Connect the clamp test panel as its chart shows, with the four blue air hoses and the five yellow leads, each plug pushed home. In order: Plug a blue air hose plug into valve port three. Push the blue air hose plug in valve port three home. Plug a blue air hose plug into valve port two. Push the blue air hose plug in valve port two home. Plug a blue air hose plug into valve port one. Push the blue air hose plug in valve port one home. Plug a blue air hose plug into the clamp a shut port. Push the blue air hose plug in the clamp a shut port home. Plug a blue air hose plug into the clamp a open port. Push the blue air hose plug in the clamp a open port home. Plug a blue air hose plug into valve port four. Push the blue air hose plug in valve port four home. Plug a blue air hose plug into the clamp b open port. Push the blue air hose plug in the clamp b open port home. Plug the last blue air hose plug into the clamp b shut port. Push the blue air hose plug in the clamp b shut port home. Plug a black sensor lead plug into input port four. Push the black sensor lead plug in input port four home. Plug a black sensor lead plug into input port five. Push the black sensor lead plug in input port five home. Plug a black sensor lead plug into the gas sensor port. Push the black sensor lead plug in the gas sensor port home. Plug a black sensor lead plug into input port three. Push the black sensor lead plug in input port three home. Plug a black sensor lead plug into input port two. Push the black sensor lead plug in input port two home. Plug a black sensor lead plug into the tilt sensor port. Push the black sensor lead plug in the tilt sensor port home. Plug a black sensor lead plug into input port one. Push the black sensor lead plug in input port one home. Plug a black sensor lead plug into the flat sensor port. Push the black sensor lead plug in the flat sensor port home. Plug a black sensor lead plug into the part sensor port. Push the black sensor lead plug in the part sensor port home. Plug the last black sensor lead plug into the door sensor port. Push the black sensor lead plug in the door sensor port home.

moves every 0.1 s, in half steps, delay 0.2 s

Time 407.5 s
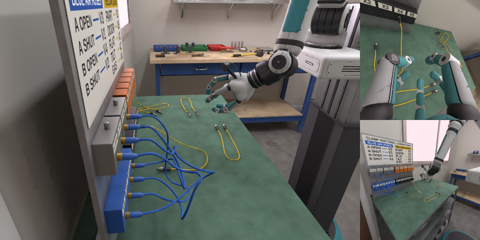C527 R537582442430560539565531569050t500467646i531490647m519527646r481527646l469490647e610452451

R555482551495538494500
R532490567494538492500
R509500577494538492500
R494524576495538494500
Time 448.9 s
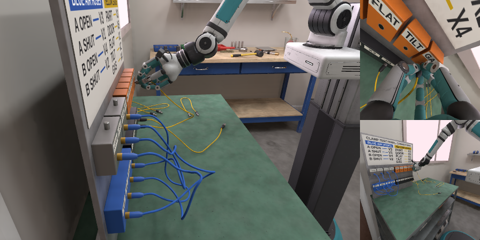C527 R471567449412548501504505600009t500489646i511496646m506509646r491512646l486495646e587459472

R482506504t500524483i467510471l533511472
R480506503l534511472
R480508503
R478508504
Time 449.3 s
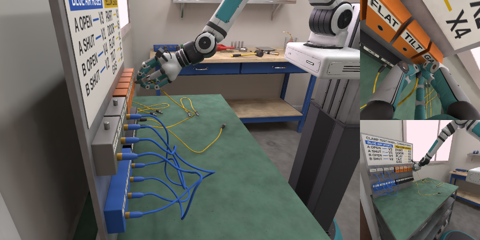C527 R470567448412548501504505600008t500490645i511497646m506509646r492512645l487496646e587460472

R481510505
hold
hold
R488508504
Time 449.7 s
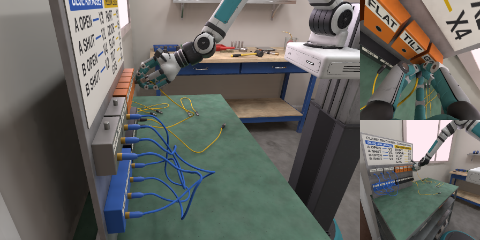C527 R469567448412548501504505600008t500490645i511497646m506509646r492512645l487496646e586461472

R494506505
R498502504
R500500503
R501498504
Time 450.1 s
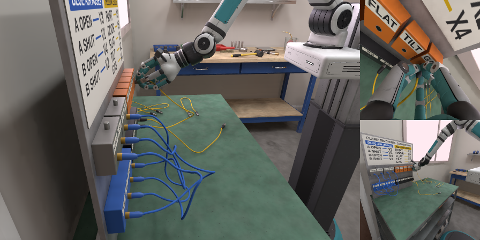C527 R469567448412548501504505600008t500490645i511497646m506509646r492512645l487495646e586461472

Rt500519487i474508480m484477479r516478481l527509480
Rt500507496i491503494m494491494r506492494l510503494
Rt500499500i501500500m500501500r500500501l500501500
Rr500501500l499500500
Ri501500500m500501500
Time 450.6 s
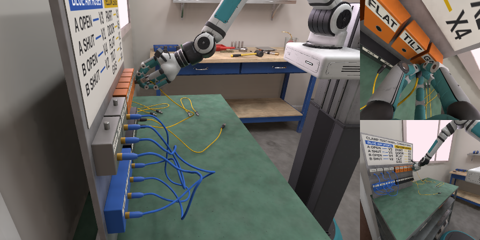C527 R469567448412548501504505600008t500489645i511496646m506509646r492512646l487495646e587460472

Rt500500499i501500500r500500499l500500499
Rt500498500i503499500m501502500r499502499l498499499
Rt500493500i508497500m505506499r496505499l495498499
R502498503t500491500i508497500m506507499r495506499l494498499
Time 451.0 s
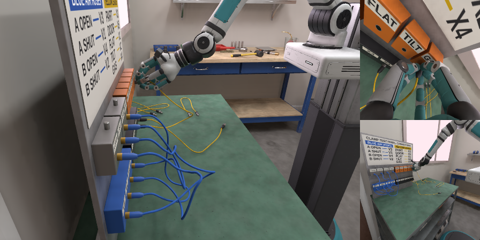C527 R469567449413549501504505600013t500487646i512496646m507511646r490514646l484495647e587460472

Rt500493501i506498501m505505501r497503501l495499501
R506496501t500497501l498500501
R511494501t500496501i504499501m503504501r498503501l496499501
R517492502t500495500i505498500m503504500r497504500l496499500
